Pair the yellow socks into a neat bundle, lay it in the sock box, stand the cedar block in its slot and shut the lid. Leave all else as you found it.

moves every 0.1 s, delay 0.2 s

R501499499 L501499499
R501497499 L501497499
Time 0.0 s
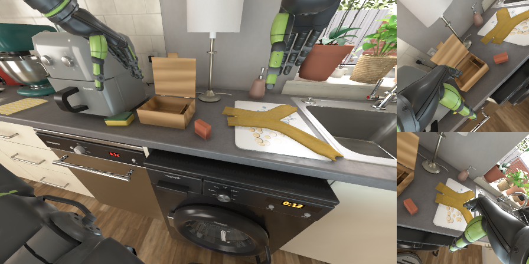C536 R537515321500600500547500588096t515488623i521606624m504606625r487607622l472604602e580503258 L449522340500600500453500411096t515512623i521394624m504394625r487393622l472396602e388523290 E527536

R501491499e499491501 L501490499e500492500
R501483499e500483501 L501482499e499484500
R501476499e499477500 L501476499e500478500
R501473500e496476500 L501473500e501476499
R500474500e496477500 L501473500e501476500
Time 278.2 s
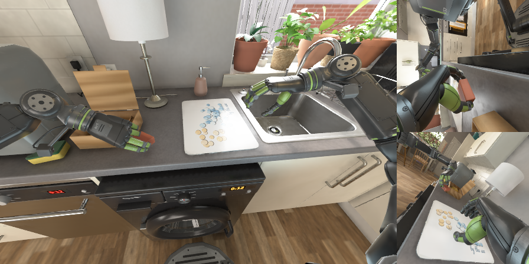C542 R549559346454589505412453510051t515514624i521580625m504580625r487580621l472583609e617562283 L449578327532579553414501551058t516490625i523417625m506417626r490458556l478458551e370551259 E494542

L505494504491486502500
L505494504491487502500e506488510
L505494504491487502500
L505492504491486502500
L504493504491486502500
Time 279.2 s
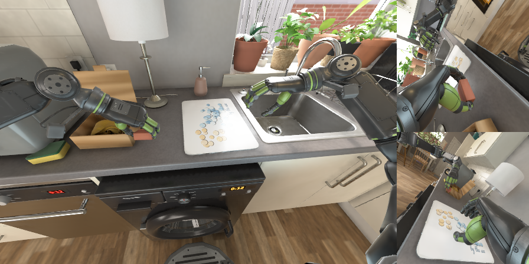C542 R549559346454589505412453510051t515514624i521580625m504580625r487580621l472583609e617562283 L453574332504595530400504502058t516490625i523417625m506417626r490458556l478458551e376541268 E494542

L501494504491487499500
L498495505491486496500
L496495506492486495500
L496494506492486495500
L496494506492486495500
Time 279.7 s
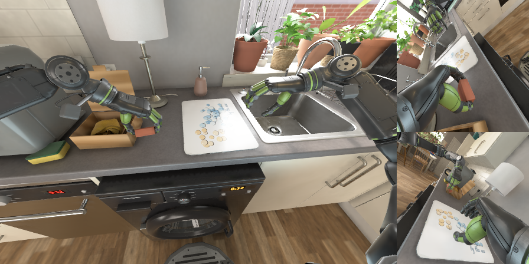C542 R549559346454588505412453510051t515514624i521580625m504580625r487580621l472583609e617562283 L454571334499599512403502476058t516490625i523417625m506417626r490458556l478458551e379536272 E494542

L496495505492486494500
L496495505492486494500
L496495505492486495500
L496495506492486495500
L496495506491486495500e502494500
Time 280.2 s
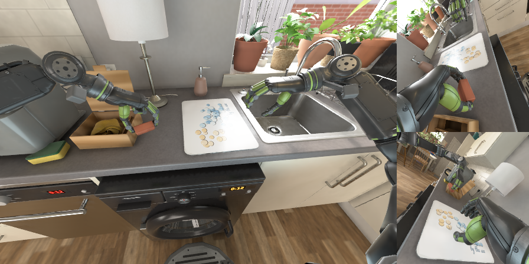C542 R549559346454588505412453510051t515514624i521580625m504580625r487580621l472583609e617562283 L452569337508600497413505451058t516490625i523417625m506417626r490458556l478458551e379536272 E494542

L496495505491487495500
L496495505492487495500
L496495505492486495500t499485498i500506500r500499500
L495495505492486495500
L492496505494486493500
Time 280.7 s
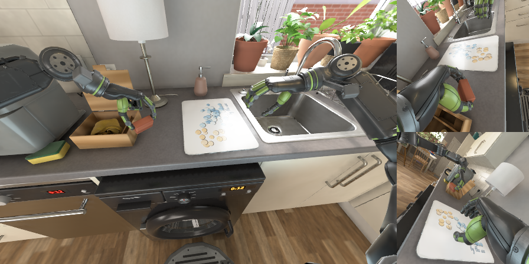C542 R549559346454589505412453510051t515514624i521580625m504580625r487580621l472583609e617562283 L451566340519597484429503430058t516490625i523417625m506417626r490458556l478458551e380534272 E494542

L488496505496486491500
L486497506496486490500
L486496506496486491500t501485499
L486496506497486491500
L486496505497486491500
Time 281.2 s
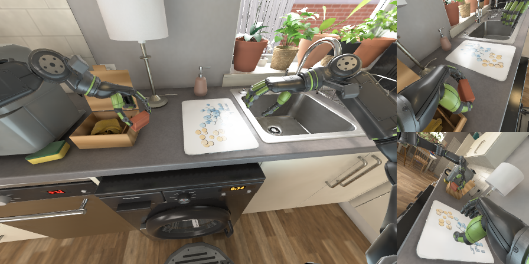C542 R549559346454588505412453510051t515514624i521580625m504580625r487580621l472583609e617562283 L447565344538591481450502413058t514490624i524417625m507417626r490457556l478458551e377535269 E494542

L487496505496485491500e494500489
L487496506496485491500
L487496507497486490500
L486498507497486491500t502485499m499508498
L486499506498488492500
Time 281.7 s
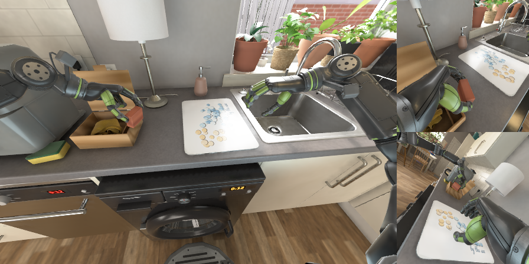C542 R549559346454589505412453510051t515514624i521580625m504580625r487580621l472583609e617562283 L441562348557581487476502403058t514490624i524417625m507417626r490457556l478458551e374537263 E494542

L486501505499491494500
L486502505500492495500
L485502505500492495500
L485503505500492494500
L486503504500493494500
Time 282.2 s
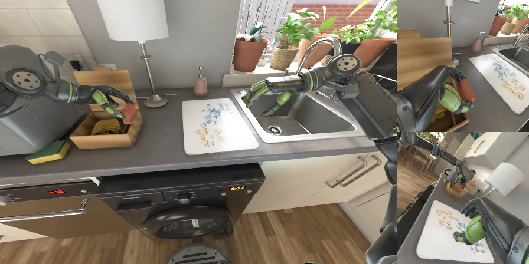C542 R549559346454589505412453510051t515514624i521580625m504580625r487580621l472583609e617562283 L434563352569572498497500400058t515490624i524417625m506417625r490457556l478458551e371540259 E494542

L491501502500495497500
hold
hold
hold
L499501501501501500500
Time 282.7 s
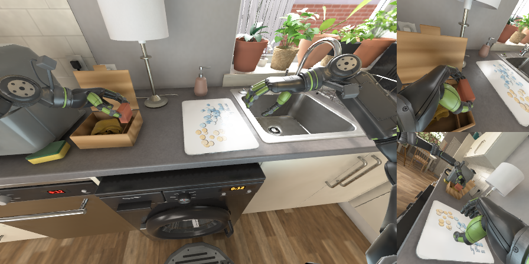C542 R549559346454589505412454510051t515514624i521580625m504580625r487580621l472583609e618562283 L428564354574567505507500400058t515490624i524417625m506417625r490457556l478458551e370542256 E494542

L497503502502501500500
L497504503
L497503503501500500500
L499505502501500500500
L500508500
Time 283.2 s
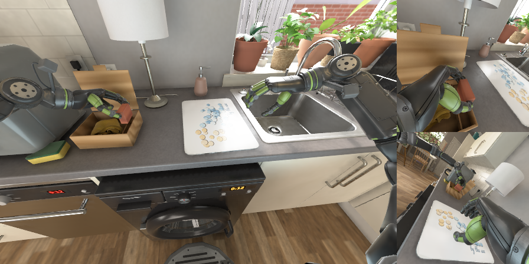C542 R549559346454589505412453510051t515514624i521580625m504580625r487580621l472583609e617562283 L427565356574567505506501400058t515490624i524417625m506417625r490457556l478458551e370543256 E494542

L500509499
L500508499
L500508499
L500508499
hold
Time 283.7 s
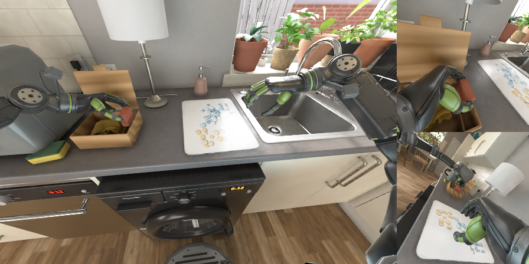C542 R549559346454589505412453510051t515514624i521580625m504580625r487580621l472583609e617562283 L427570356574567506506502400058t515490624i524417625m506417625r490457556l478458551e370545257 E494542

L501501498
hold
L500499499
Le501496502
L501500498
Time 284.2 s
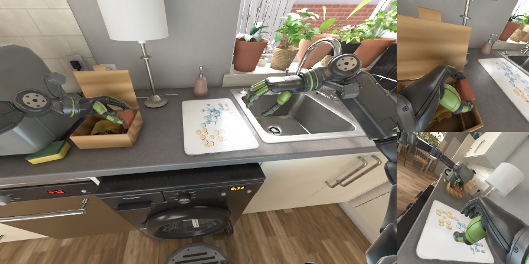C542 R549559346454589505412453510051t515514624i521580625m504580625r487580621l472583609e617562283 L427572356574567506506502400058t515490624i524417625m506417625r490457556l478458551e369546256 E494542

L501502496
L500504496
L500505498
L500506499
L501507500
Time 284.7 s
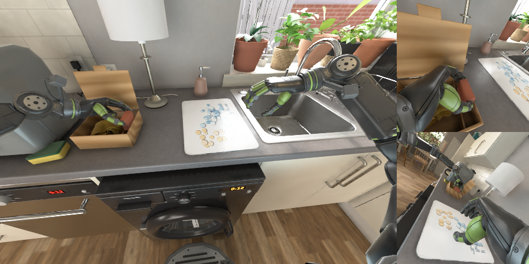C542 R549559346454589505412453510051t515514624i521580625m504580625r487580621l472583609e617562283 L427574355574567506506502400058t515490624i524417625m506417625r490457556l478458551e369545256 E494542

L501506499
L500504499
L499504498
L500504498
L500504499
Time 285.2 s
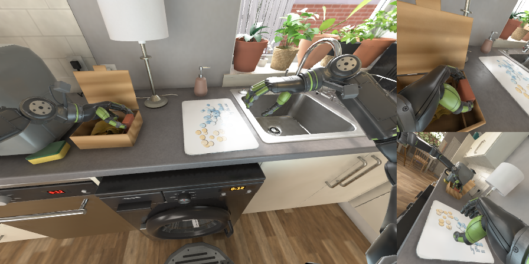C542 R549559346454589505412453510051t515514624i521580625m504580625r487580621l472583609e617562283 L428577355574567506506502400058t515490624i524417625m506417625r490457556l478458551e369547256 E494542

L500504499
L500502499
hold
hold
L500500499
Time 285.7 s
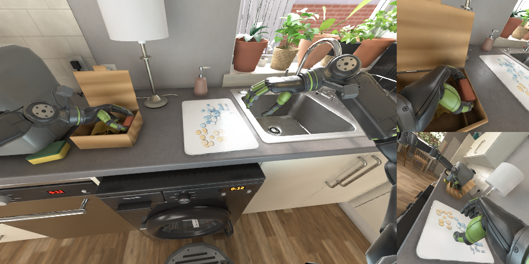C542 R549559346454589505412453510051t515514624i521580625m504580625r487580621l472583609e617562283 L427580355574567506506502400058t515490624i524417625m506417625r490457556l478458551e369548256 E494542

L501500499t500488499i499505500m501506499
L501500499t500496500i500502500m500502500
Lt500501500i500499500m500499500
Lt500503500i500497500m499497500
Lt500505500i500495500m500495500
Li500495500m500495500r500502503l500501504
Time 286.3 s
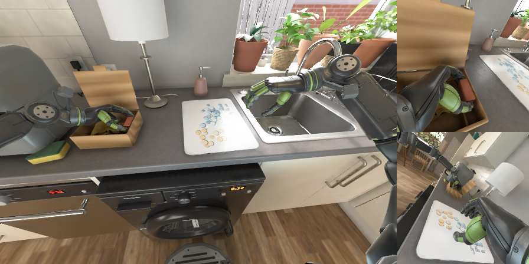C542 R549559346454589505412453510051t515514624i521580625m504580625r487580621l472583609e617562283 L428581355574567506506502400060t515492624i524416625m506416625r490457556l478458551e369548256 E494542

Lt500502500i500498500r500503504l500501503
Lm500499500r500502507l501502505
Ll500500503
Lr500500504l500500503
L500498499l500500502
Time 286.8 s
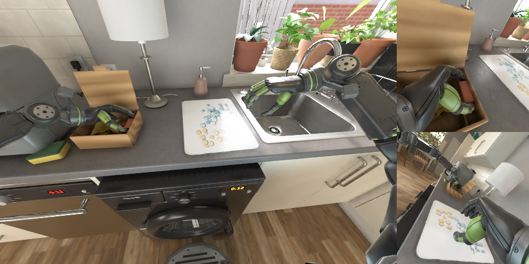C542 R549559346454589505412453510051t515514624i521580625m504580625r487580621l472583609e617562283 L428581355574567506506502400070t515496624i524411625m506411625r490460561l478460555e369548256 E494542

L500492499r500500502
L499486499l501500501
L499483499l501500501
L500483498500500501500
L500480497500500505500l500501501
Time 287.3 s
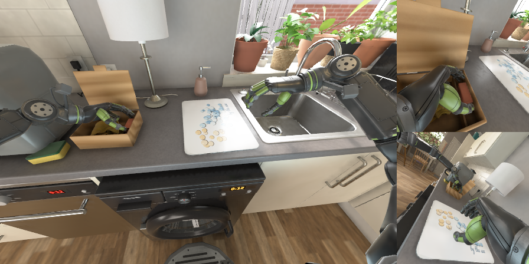C542 R549559346454589505412453510051t515514624i521580625m504580625r487580621l472583609e617562283 L428578355574567506506502400070t515496624i524411625m506411625r490460566l478460558e369547256 E494542

L500476496499501509500
L500474495499501511500e504479502
L500475495499500512500e504479501
L500474494499499512500
L500476495499500511500
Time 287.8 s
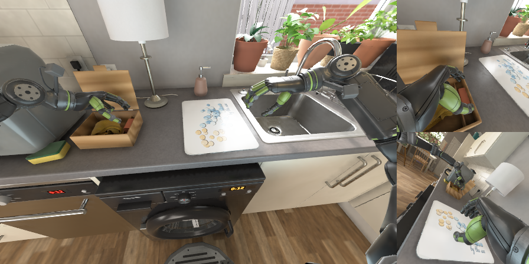C542 R549559346454589505412454510051t515514624i521580625m504580625r487580621l472583609e617562283 L427567354566575505505502400070t515496624i524411625m506411625r490460566l479461559e370540256 E494542

L500485496500500507500
L500494498
hold
hold
L495486501502500506500t500493500i500506500m500506500
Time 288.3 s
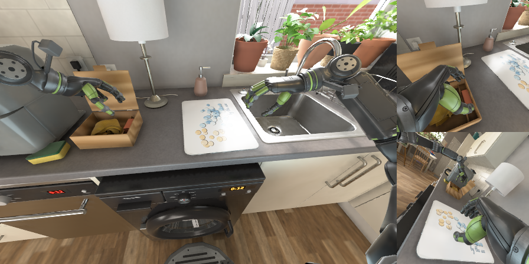C542 R549559346454589505412453510051t515514624i521580625m504580625r487580621l472583609e617562283 L426558352554584505506502400070t515496624i524411625m506411625r490460566l478461559e371534257 E494542

L490472503504499512500t500487500i500512500m500512500
L488465504505498514500t500488500i500512500m501512500
L488465504505498514500t500496500i500501500m500501500
L488466504505499514500t500498500i500502500m500503500e509480503
L488467506506498514500i500503500e510479504
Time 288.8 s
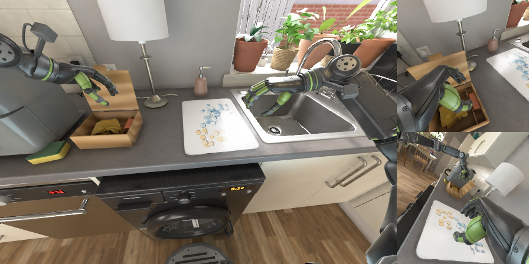C542 R549559346454589505412454510051t515514624i521580625m504580625r487580621l472583609e617562283 L423551354544589509506506400052t515487624i524420626m506419625r490460566l478461559e373530258 E494542

L487470515507497514500t500494499i500506499m500506499r500500498l500499498e512482508
L487474524508497514500t500498500i500501500m500501500r499500500l501500500e515484514
L488475528509497515500t500493499i500503499m500503499r500500499l501500500
L489475528510497514500t500501500i500499500m500500501r500500501l500500501
L491485525507498510500
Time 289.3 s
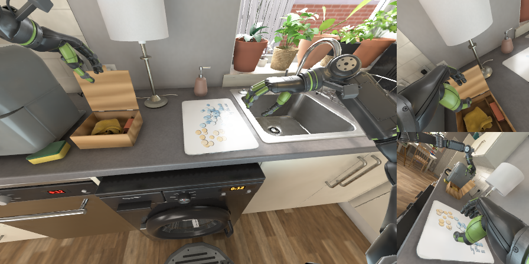C542 R549559346454589505412453510051t515514624i521580625m504580625r487580621l472583609e617562283 L414533362517596522507521402040t515480624i524426625m506426625r490460565l479461558e379520262 E494542

L493498523504498506500
L494504522503498504500
L495505520503499503500m500500499
L497502512
hold
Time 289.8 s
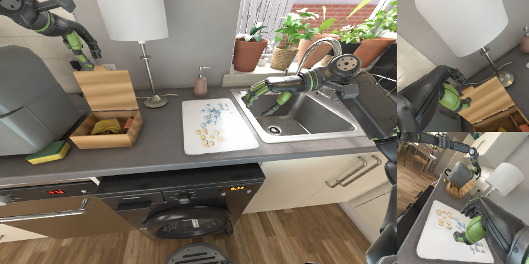C542 R549559346454589505412453510051t515514624i521580625m504580625r487580621l472583609e617562283 L409528376500595532506532406041t515481624i524425625m506425626r490460566l478461559e386517270 E494542

hold
hold
hold
hold
L499504499
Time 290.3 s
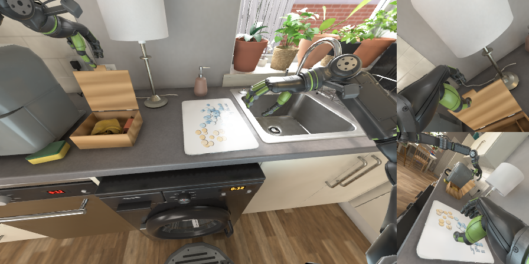C542 R549559346454589505412453510051t515514624i521580625m504580625r487580621l472583609e617562283 L409529380498594534506534406041t515481624i524425625m506426625r490460566l478461559e388517272 E494542

L499509499e499500499
L498511499500499501500
L498510499
L498511499
L499511499t500495500i500505500m500505500
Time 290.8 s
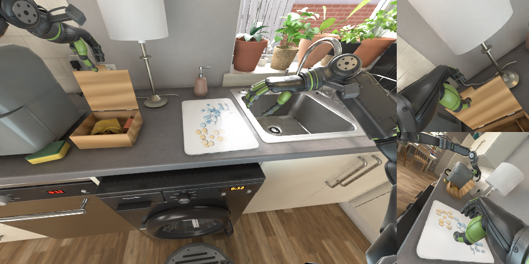C542 R549559346454589505412453510051t515514624i521580625m504580625r487580621l472583609e617562283 L408532380497594534507534406041t515481624i524425625m506426625r490460566l478461559e387517271 E494542

L500506498t500489500i500511500m500511500
L500501497t500489500i500511500m500511500
L500499496t500491500m500505500
L500498495501500500500t500498500i500504500m500504500
L500498491503500500500t500498500i500503500
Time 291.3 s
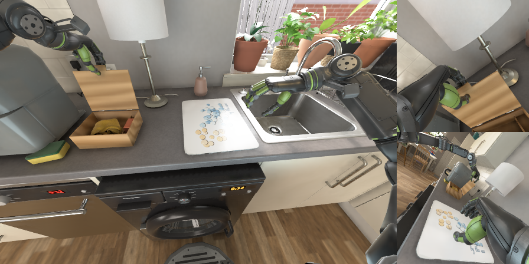C542 R549559346454589505412453510051t515514624i521580625m504580625r487580621l472583609e617562283 L408536380497594534507534406020t515471624i524436625m506436625r490460566l478461559e385519271 E494542

L500498486504500500500t500501500i500501500m500501500
L501498481505500500500t500496499i500501499m500501499r500500499l501500499
L502498478506500500500t501489497i499505498m500505498r500500497l501500497
L502500476506500501500t501487496i499506498m500506497
L502502476506500501500m500505498r500500497l501500497
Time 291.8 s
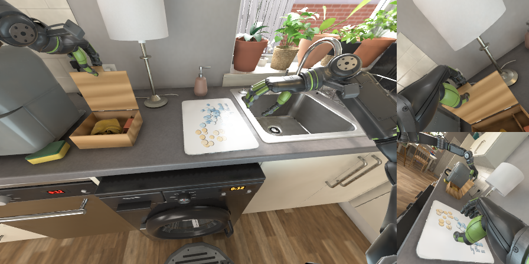C542 R549559346454588505412453510051t515514624i521580625m504580625r487580621l472583609e617562283 L408536373497592540507540409013t515467623i524439625m506439625r490460565l479461559e381520265 E494542

L501504476506500500500i500503499r500500497e486509478
L501505476507500500500t500496499r500500497l500499498e487510478
L502506476507500501500r500500497l500500498
L501507477506500501500i499503500r500499497l500500498
L501508479506500500500t500497499m500502500r500499497l500499498
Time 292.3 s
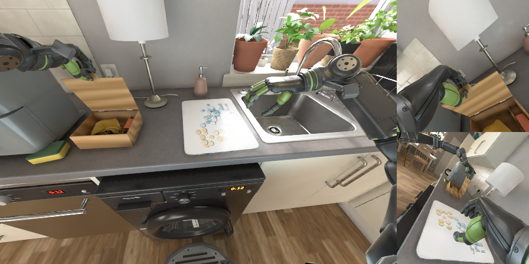C542 R549559346454588505412453510051t515514624i521580625m504580625r487580621l472583609e617562283 L409538361496586552506552415002t516460622i523443623m506442623r490460561l479460554e373526253 E494542

L501508482506500500500t500498500i500502500l500499498
L501505489t500500501i500501500m500501500r500499498
Lt500501501m500500501l500499499
Lt499501500i500500501r500499501l500500501
Lt500501501r500500502l500500502
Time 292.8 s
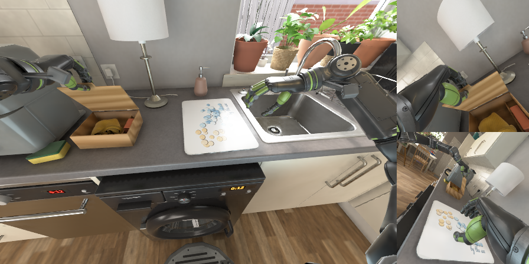C542 R549559346454589505412453510051t515514624i521580625m504580625r487580621l472583609e617562284 L410541354495580559506559420003t516461623i523443624m506443624r490459557l478459552e368533245 E494542

Lt500502500r500500503l501501503
Lt500502501i500498500m500498501r500501503l501501503
L500501495501501500500t500502500i500497500m500497500
L502505489503501500500t500504500i501496500m500496500r500500502l500500502
L502509485505501500500t500505500i501495500m500496500r499499504l500500502
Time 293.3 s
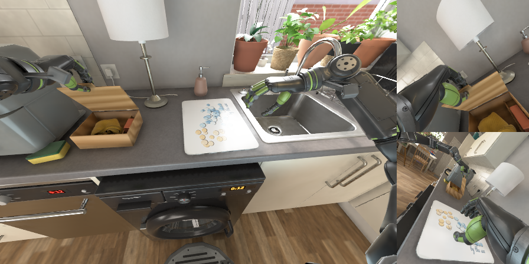C542 R549559346454589505412453510051t515514624i521580625m504580625r487580621l472583609e617562283 L410541353495581559506559420007t515464624i523442625m506442625r490459560l479460555e368533245 E494542

L501511483506500500500t500505500m500496500
L500513482506500500500r500500502l500500502
L501514482507500500500m500499500r500500501
L501515483507500500500r500501501l500500502
L502517483507500501500
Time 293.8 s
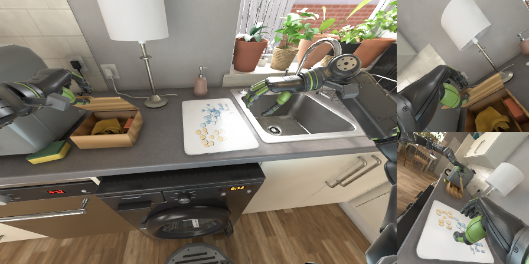C542 R549559346454589505412453510051t515514624i521580625m504580625r487580621l472583609e617562283 L410547346496575567505567426019t515470624i524437625m506436625r490459564l478460558e365541238 E494542

L502518484507500501500r500501501
L502519485507500500500l501501500
L502520486506500500500l501501500
L501521487506500501500
L500520489507500501500
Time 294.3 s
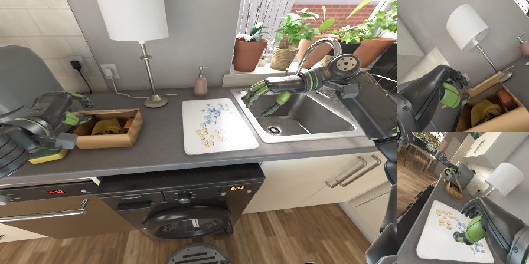C542 R549559346454589505412453510051t515514624i521580625m504580625r487580621l472583609e617562284 L411557338495565576505576435019t515470624i524437625m506436625r490460566l479461559e364550229 E494542

L500519491507501500500
L501518493506501500500
L501518494505500501500
L501513495504500501500
hold
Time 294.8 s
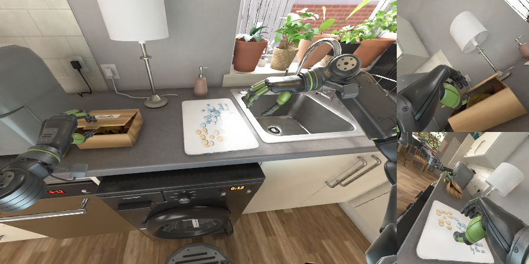C542 R549559346454589505412453510051t515514624i521580625m504580625r487580621l472583609e617562284 L412568333495555583504583445019t515471624i524437625m506436625r490460566l479461559e364555223 E494542

L500500499t500500501
hold
hold
L500503499
L500506499500499500500
L500508499
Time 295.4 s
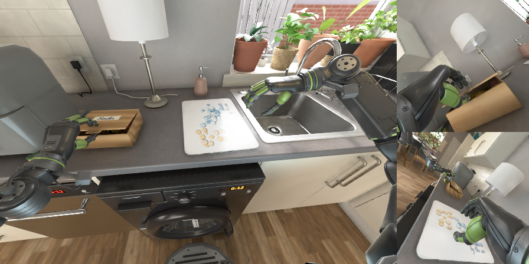C542 R549559346454589505412453510051t515514624i521580625m504580625r487580621l472583609e617562284 L412570333495553585503585447020t515471625i524437625m506436625r490460566l479461559e364555223 E494542

L500507499t500499499
L500506499
L500504499
L500504499t499499500
L500504499
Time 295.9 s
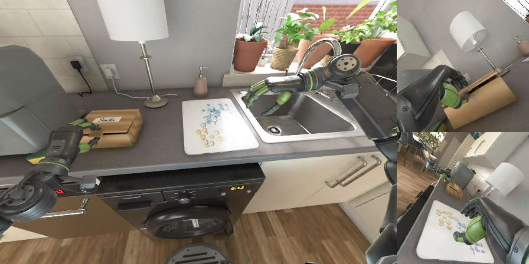C542 R549559346454589505412453510051t515514624i521580625m504580625r487580621l472583609e617562284 L412574332494553584504585447019t515470624i524437625m506436625r490460566l479461559e364555224 E494542

L500504499
L500503499
L500502500
hold
L500499499
